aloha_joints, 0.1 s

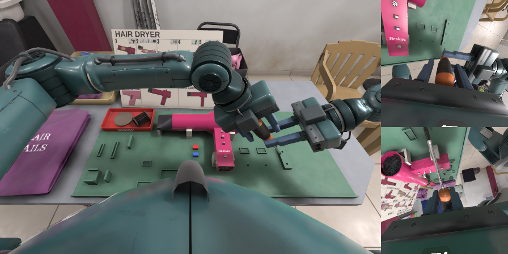R joints 51 86 -64 125 135 -53 -74, 331 -191 184, 0 84 -55, -100 0 -1, 27. L joints 83 10 -83 109 81 -58 -81, 330 -167 209, -2 -64 -77, 0 -77 64, 50. Torso joints 408. Base. Head 0 52. Camera 105 0 509, 62 0 -78, 0 -100 0
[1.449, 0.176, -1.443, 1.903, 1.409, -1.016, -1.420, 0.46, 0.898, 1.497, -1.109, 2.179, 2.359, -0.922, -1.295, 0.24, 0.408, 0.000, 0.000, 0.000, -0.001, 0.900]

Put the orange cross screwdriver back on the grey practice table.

[1.465, 0.204, -1.421, 1.929, 1.436, -1.032, -1.423, 0.46, 0.899, 1.497, -1.108, 2.180, 2.359, -0.921, -1.294, 0.00, 0.408, 0.000, 0.000, 0.000, -0.001, 0.900]
